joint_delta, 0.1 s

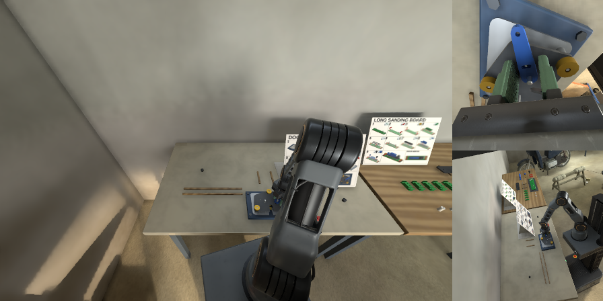R joints 38 27 130 -1 24 38, 328 -210 927, 0 0 -100, -97 -25 0, 30. Torso joints 582. Base. Camera 20 145 1615, 71 -19 -68, -26 -97 0

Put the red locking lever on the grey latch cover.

R518466502501532499506 B500500500
